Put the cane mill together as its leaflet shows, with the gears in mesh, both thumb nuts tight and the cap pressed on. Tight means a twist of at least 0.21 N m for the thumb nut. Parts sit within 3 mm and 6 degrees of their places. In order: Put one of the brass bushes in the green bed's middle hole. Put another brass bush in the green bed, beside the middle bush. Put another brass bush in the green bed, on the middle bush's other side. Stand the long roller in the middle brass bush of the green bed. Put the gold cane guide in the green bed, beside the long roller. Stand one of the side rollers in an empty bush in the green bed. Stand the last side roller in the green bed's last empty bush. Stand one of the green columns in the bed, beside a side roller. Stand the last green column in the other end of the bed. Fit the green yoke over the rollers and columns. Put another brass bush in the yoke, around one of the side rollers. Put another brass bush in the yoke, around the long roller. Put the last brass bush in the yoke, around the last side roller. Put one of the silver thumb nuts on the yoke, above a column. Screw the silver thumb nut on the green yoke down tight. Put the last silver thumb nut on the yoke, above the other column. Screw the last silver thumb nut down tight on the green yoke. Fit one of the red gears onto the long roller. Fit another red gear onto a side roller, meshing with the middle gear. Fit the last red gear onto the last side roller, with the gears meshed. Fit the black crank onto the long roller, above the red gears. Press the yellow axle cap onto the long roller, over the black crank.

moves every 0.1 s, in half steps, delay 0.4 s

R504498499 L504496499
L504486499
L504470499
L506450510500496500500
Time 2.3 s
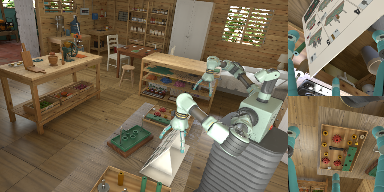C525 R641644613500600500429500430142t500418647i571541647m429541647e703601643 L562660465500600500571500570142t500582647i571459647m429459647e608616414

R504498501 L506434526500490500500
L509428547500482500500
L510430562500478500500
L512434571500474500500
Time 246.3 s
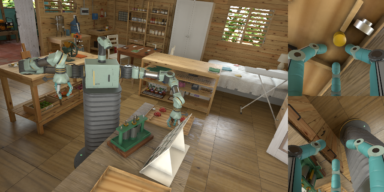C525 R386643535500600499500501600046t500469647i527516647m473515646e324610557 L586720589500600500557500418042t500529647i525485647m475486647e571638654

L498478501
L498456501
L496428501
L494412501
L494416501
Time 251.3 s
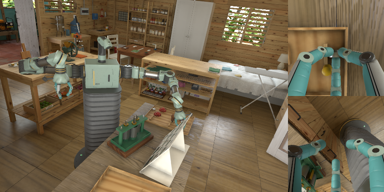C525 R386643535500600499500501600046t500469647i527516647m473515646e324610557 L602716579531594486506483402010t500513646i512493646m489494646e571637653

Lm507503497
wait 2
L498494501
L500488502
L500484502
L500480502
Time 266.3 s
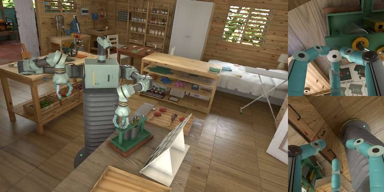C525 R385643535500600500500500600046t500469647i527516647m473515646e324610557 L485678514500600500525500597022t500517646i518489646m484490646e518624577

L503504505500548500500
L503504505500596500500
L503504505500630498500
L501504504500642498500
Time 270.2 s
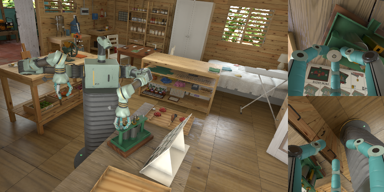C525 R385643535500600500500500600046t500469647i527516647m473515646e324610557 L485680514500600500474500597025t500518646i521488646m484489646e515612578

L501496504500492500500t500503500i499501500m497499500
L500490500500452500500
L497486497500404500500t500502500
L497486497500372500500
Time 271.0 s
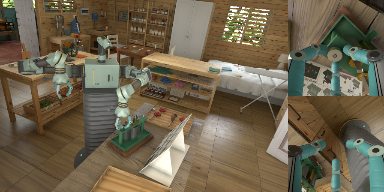C525 R385643535500600500500500600046t500469647i527516647m473515646e324610557 L484679514500600500442500581035t500525646i523487646m478487646e514612578

L503498505500360500500
L501498504500358500500m498501500
L501498504500358500500
L501496504500358500500m499500500
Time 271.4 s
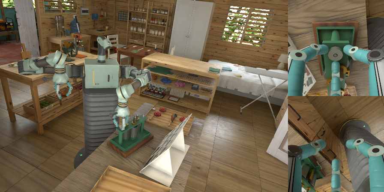C525 R385643535500600500500500600046t500469647i527516647m473515646e324610557 L484679514500600500400500508035t500525646i522487646m478486646e515614578

L501498504500358500500
L501498504500358500500
L501498504500358500500
L501496502500358500500
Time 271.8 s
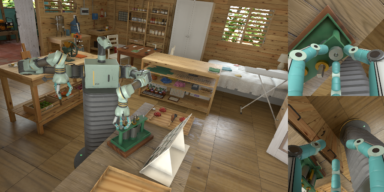C525 R385643535500600500500500600046t500469647i527516647m473515646e324610557 L484679514500600500430500428035t500525646i522487646m477487646e515615578

L501496502500358500500
L501498502500358498500
L501498504500360500500e496518493
L501500504500360500500t500501501i501499501
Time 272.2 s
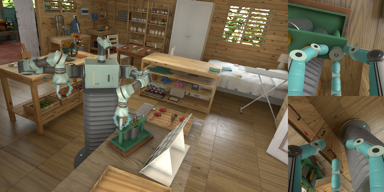C525 R385643535500600500500500600046t500469647i527516647m473515646e324610557 L484679514499600500511500401035t500525646i522487646m477487646e516616578

L503500505500358500500
L501498504500358500500
L501498504500358500500
L501500504500358500500
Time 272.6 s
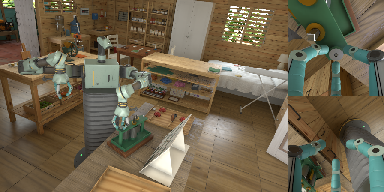C525 R385643535500600500500500600046t500469647i527516647m473515646e324610557 L484678514500600500584500445035t500525646i522488646m477487646e516617577

L501504506500358500500
L501502506500358500500
L501500506500368500500t500495500i495502500m503502501
L503498505500408500500t500494500i495503500m504502501
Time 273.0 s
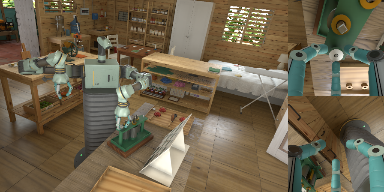C525 R385643535500600500500500600046t500469647i527516647m473515646e324610557 L484679514500600500592500540037t500526647i523487647m477487646e516620577

L501498504500454500500t500494500i495503500m504502500
L501498502t500494500i495503500m506503500
Lt500494499i499501499m506503499
Lt500498499i497501499m503502499
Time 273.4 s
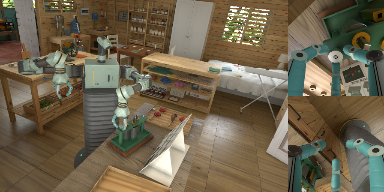C525 R385643535500600500500500600046t500469647i527516647m473515646e324610557 L484679514500600500541500591032t500524647i521488647m478488647e517623577

Lt500492496i489506494m510506494
Lt500486493i481510490m517510490
Lt500487494i483509491
hold
L503496505500508500500
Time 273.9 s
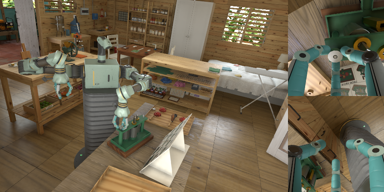C525 R385643535500600499500501600046t500469647i527516647m473515646e324610557 L484679514500600500530500595024t500519647i518490647m482489647e517623577

L503496505500550500500t500487494
L503496505500596502500i483509491m517510491
L501496504500630502500m518510490
L501496504500640502500i482509491
L501496504498642500500t500485492i480510489m521511488
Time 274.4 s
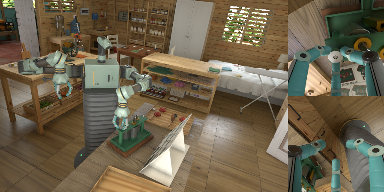C525 R385643535500600500500500600046t500469647i527516647m473515646e324610557 L484680514500600501531499595022t500518646i517491646m482490647e517623577

L501496504498642500500t500483491i479511487m523512486e493496496
L501496504500644500500i479512488
L499496504500644500500
L499496506500644500500m523512487
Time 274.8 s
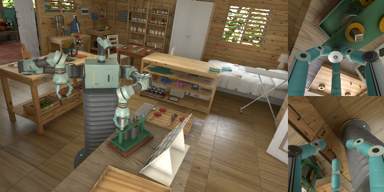C525 R385643535500600500500500600046t500469647i527516647m473515646e324610557 L484680514500600500584500554022t500518646i516491646m482490647e517621577

L499496506500642500500
L498496508500642500500
L498496508500642500500i480510488
L500498508500644500500
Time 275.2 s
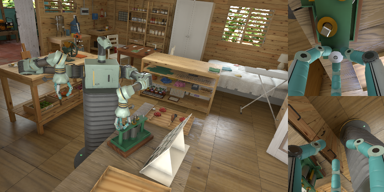C525 R385643535500600500500500600046t500469647i527516647m473515646e324610557 L485680514500600500591500458022t500518646i516492646m482490647e517619577

L500498508502644500500
L500498508502642500500
L500498510502642500500
L502498511500642500500
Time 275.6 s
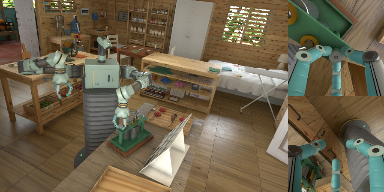C525 R385643535500600500500500600046t500469647i527516647m473515646e324610557 L485680514500600500536500407022t500519646i516492646m482491647e516617578

L502498511500642500500
L502498511502642500500
L502498509502642500500i478508488m521511487
L504496509502642500500
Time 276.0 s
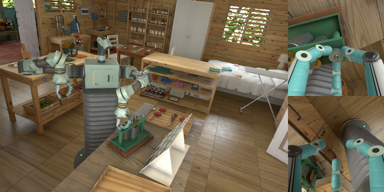C525 R385643535500600500500500600046t500469647i527516647m473515646e324610557 L484680513500600500451500413022t500519646i517493646m482491646e515615578

L504496507500642500500
L504496507500642500500
L504496507500642500500
L504496507500642500500
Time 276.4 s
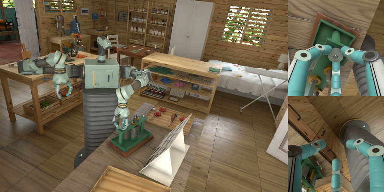C525 R385643535500600500500500600046t500469647i527516647m473515646e324610557 L484680513500600500401500483022t500519646i518493646m483490646e515614578

L504496507500636500500t500487494i482507491m516510491
L505496505500594500500t500496499i494503498m506504498
L505496505500546500500t500501500i501500500m500500499
Lt500503500i502500500m499499500
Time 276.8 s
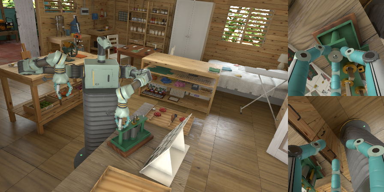C525 R385643535500600500500500600046t500469647i527516647m473515646e324610557 L484680514500600500425500566022t500518646i518492646m483490646e515613578

Lt500503499i503499499m498499499
Lt500504500i503499500m497498500
Lt500504500i503497499m497498500
Lt500504500m497499500
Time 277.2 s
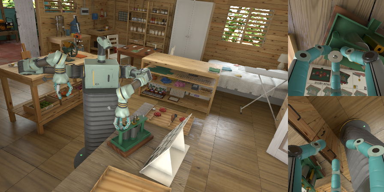C525 R385643535500600500500500600046t500469647i527516647m473515646e324610557 L484680514500600500479500598025t500519647i519491647m482489647e515612578

Li500498500
Lt500501500
hold
hold
